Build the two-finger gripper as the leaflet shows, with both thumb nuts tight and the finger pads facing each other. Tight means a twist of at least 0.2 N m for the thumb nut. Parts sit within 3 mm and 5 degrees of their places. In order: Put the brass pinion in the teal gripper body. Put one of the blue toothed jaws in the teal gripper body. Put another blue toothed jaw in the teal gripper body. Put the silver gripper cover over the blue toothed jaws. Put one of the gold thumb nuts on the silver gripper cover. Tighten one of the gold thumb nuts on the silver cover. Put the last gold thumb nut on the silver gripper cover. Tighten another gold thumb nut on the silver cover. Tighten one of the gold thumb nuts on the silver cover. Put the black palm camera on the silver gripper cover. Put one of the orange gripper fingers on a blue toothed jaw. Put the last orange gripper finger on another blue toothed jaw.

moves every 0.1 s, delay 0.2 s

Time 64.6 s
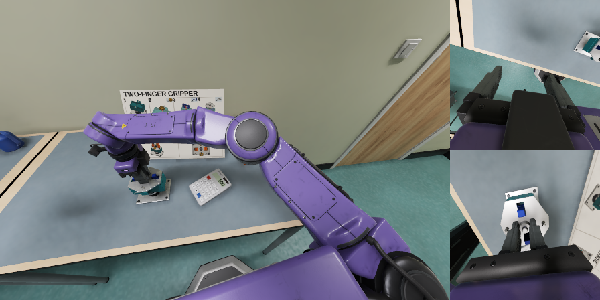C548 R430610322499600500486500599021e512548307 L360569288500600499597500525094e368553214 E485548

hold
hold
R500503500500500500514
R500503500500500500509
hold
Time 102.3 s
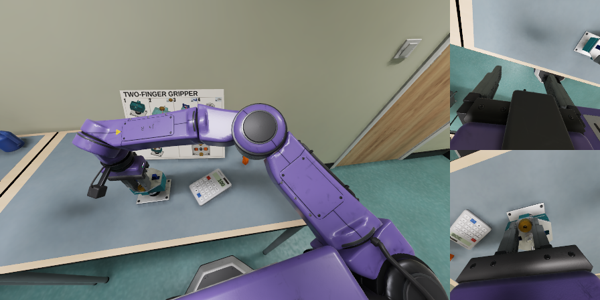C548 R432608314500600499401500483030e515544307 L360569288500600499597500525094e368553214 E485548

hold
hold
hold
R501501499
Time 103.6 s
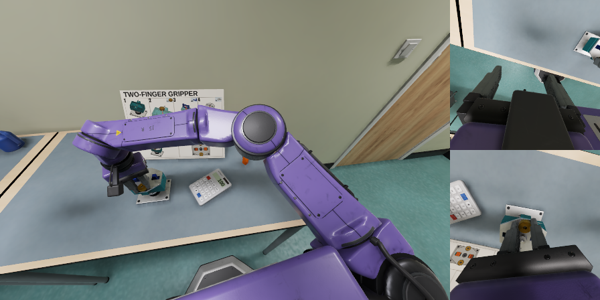C548 R432608314500600499410500457025e514544307 L360569288500600499597500525094e368553214 E485548

R500500500500569500500
R500500501500569500500
R501500500500569500500
R501500500500565500500
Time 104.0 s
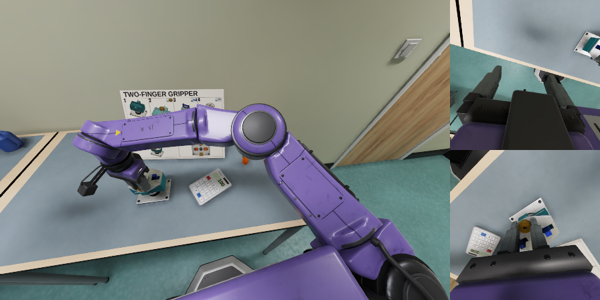C548 R432609313500600500411500545025e514544306 L360569288500600499597500525094e368553214 E485548

R501500500500547500500
hold
hold
hold
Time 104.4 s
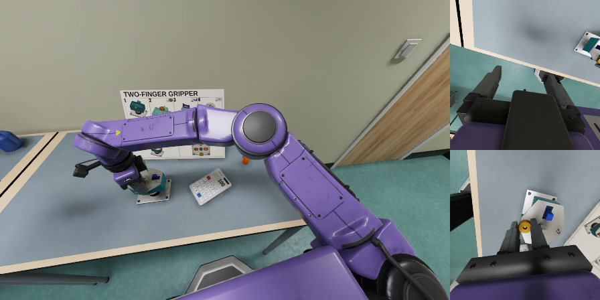C548 R432609313499600500452500588025e515544307 L360569288500600499597500525094e368553214 E485548

hold
R501500500500523500500
R501500500500546500500e499497498
R501500500500564500500
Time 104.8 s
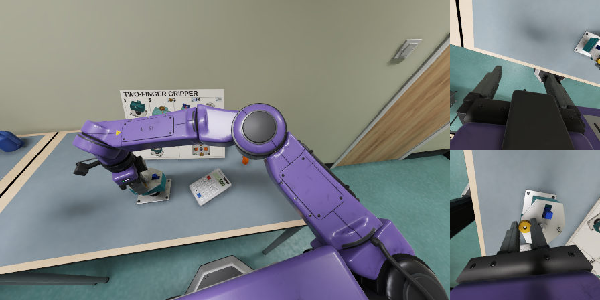C548 R432609313499600500457500590025e515544307 L360569288500600499597500525094e368553214 E485548

R501500500500568500500
R501500500500569500500
R501500500500569500500
R501500500500569500500
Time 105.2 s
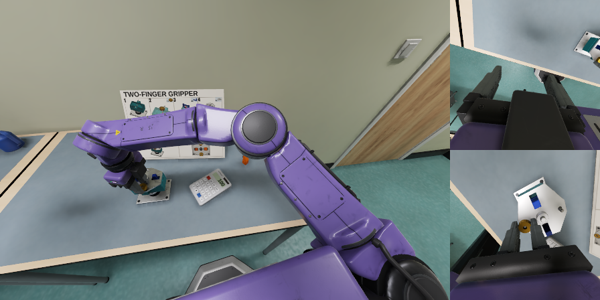C548 R431609313499600500534500594025e514543306 L360569288500600499597500525094e368553214 E485548

R501500500500566500500e499496497
R501500500500547500500
hold
hold
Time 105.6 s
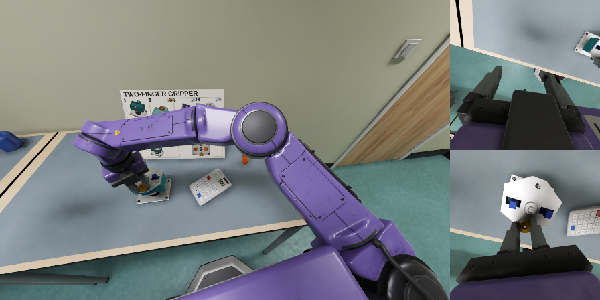C548 R431609313500600501590500544025e514542305 L360569288500600499597500525094e368553214 E485548

hold
hold
R501500499500523500500
R501500499500546500500
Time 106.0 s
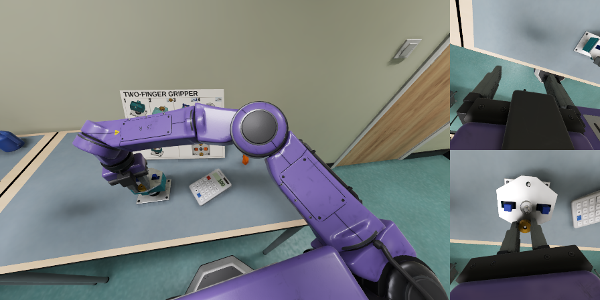C548 R431609313500600501592500539025e514542305 L360569288500600499597500525094e368553214 E485548

R501500499500564500500
R501500499500568500500
R501500499500569500500
R501500499500569500500
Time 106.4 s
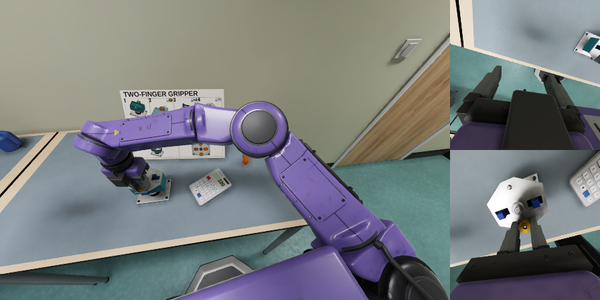C548 R431609313500600501598500478025e514541305 L360569288500600499597500525094e368553214 E485548

R501500499500569500500e499495496
R501500500500568500500
R500500500500568500500
R500500500500565500500
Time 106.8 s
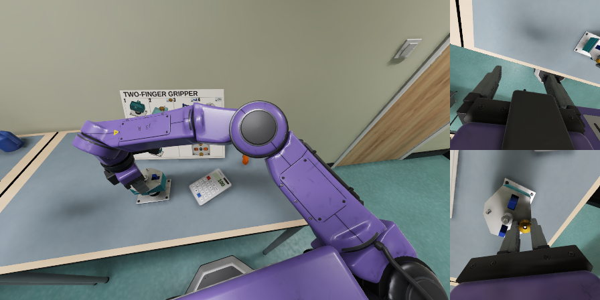C548 R431609314501600500550500413025e514540304 L360569288500600499597500525094e368553214 E485548

R500500500500546500500
R500500500500524500500
hold
hold
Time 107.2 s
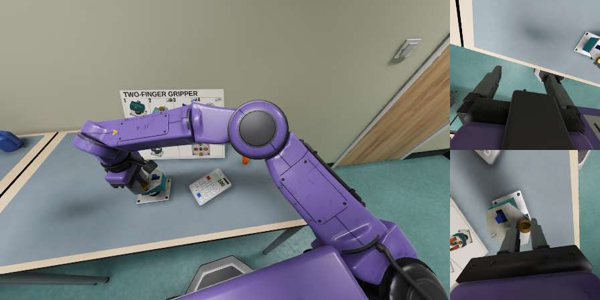C548 R431609314501600500492500400025e513540303 L360569288500600499597500525094e368553214 E485548

hold
R500500500500500500515
R500500500500500500505
hold
hold
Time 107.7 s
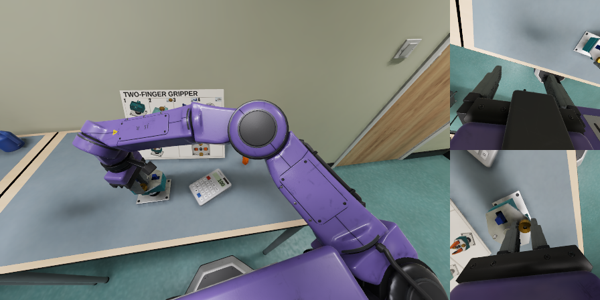C548 R431609314501600499491499400037e513540303 L360569288500600499597500525094e368553214 E485548

hold
R501498500
R501497500500496500500
R501498500500477500500
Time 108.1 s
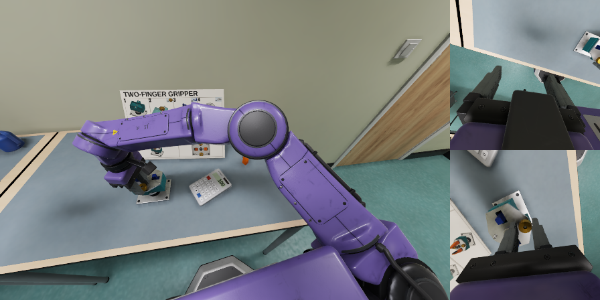C548 R431609314501600500491500400030e513540303 L360569288500600499597500525094e368553214 E485548

R500499500500455500500
R500500500500438500500
R500500500500433500500
R500500500500431500500
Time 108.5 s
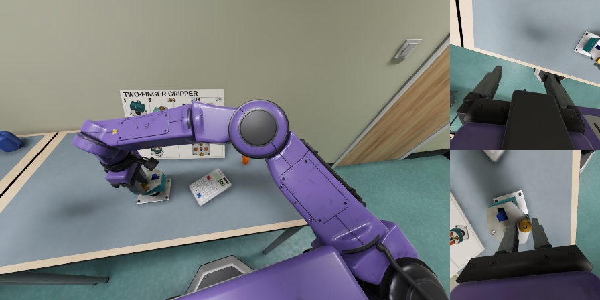C548 R431608314501600500514500401030e513540304 L360569288500600499597500525094e368553214 E485548

R500500499500431500500
R500500500500431500500e501501501
R500500500500431500500
R500500500500431500500
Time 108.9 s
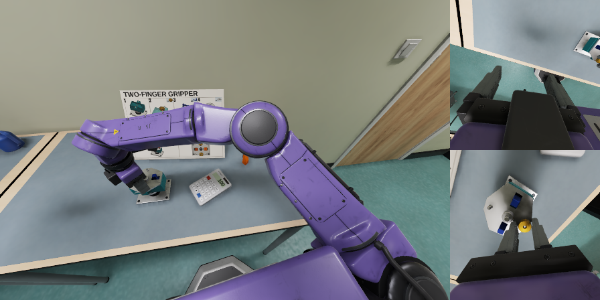C548 R431608313501600501587500451030e514541305 L360569288500600499597500525094e368553214 E485548

R500500499500431500500
R500500500500431500500
R500500500500431500500
R500500500500431500500
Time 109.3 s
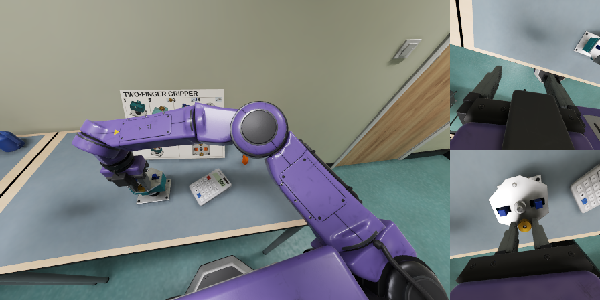C548 R431608313500600501595500531030e514542305 L360569288500600499597500525094e368553214 E485548

R500500501500431500500
R500500500499431500500
R500499500499431500500
R498500500500431500500e499500499
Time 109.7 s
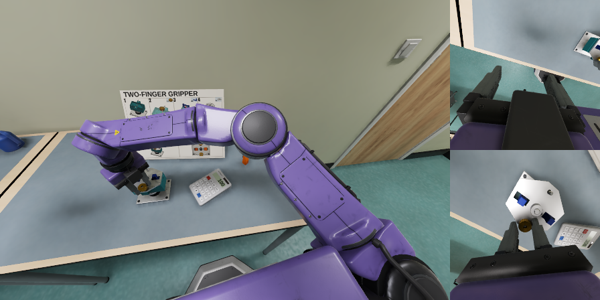C548 R431608313500600500542500591031e514543306 L360569288500600499597500525094e368553214 E485548

R499500500500431500500
R500500500500431500500
R501499500500431500500
R501499501500431500500
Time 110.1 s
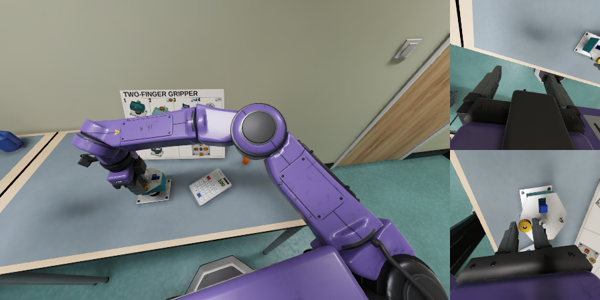C548 R432608313500600500462500592030e515543306 L361569288500600499597500525094e368553214 E485548

R500500500500431500500
R500500500499431500500
R500500500500431500500
R501500500500432500500
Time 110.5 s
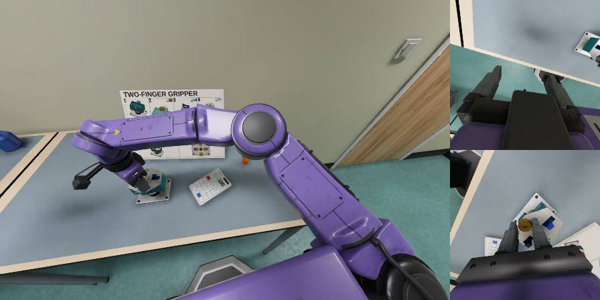C548 R432608313500600500410500544030e514544306 L360569288500600499597500525094e368553214 E485548

R501500500500435500500
R501500500500454500500
R500500500500476500500
hold
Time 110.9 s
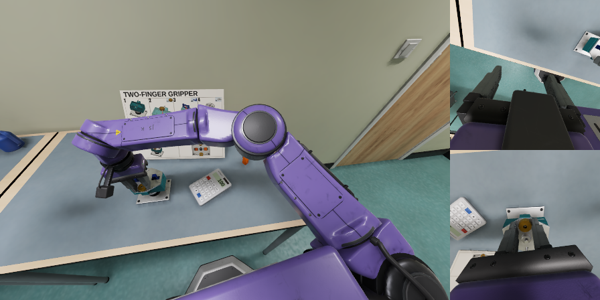C548 R432608314500600499410500456030e514544307 L360569288500600499597500525094e368553214 E485548

hold
hold
R500501500
R500502500500500500470
hold
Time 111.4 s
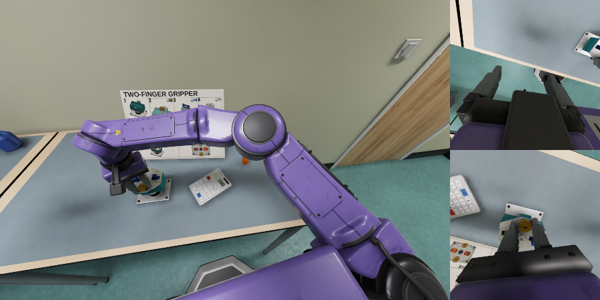C548 R432608314500600500416500446030e514545307 L360569288500600499597500525094e368553214 E485548

hold
hold
R500501500500504500500
R500501500500523500500e499497498
R500501500500545500500
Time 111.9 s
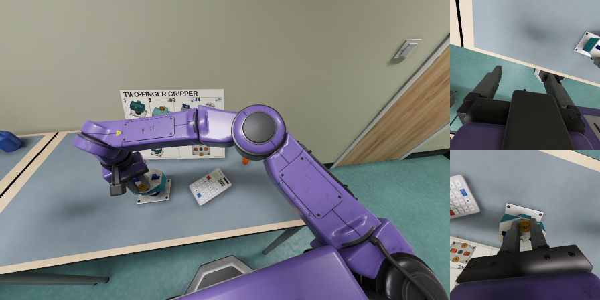C548 R431609314500600500416500446025e514545307 L360569288500600499597500525094e368553214 E485548

R500501500500562500500
R500501500500568500500
R500501500500569500500
R500500500500570500500
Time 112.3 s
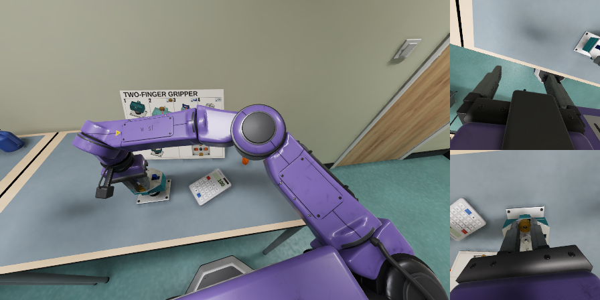C548 R432609314500600499400500494025e514544307 L360569288500600499597500525094e368553214 E485548

R500500500500570500500
R500500500500566500500
R500500500500546500500e500497498
R500500500500524500500
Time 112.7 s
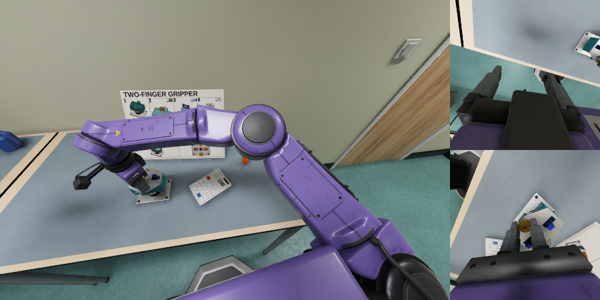C548 R432609313500600500429500570025e514544307 L360569288500600499597500525094e368553214 E485548

hold
hold
hold
R500500500500522500500
